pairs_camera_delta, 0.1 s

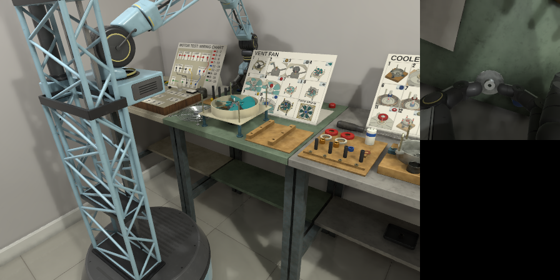R 231 -286 1664, 10 87 48, -92 -10 37, 27, tips 0 -26 158, 30 124 158, 0 24 160, -30 124 157. Camera 1322, -8 -89 -45

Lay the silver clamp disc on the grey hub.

position x=+0 y=+3 z=+2 rotation rx=+0.1 ry=+0.0 rz=-0.1 grip=-1 thumb thumb_x=+0 thumb_y=+0 thumb_z=+0 index index_x=+0 index_y=+2 index_z=-2 middle middle_x=+0 middle_y=+0 middle_z=+0 ring ring_x=+0 ring_y=+0 ring_z=+0
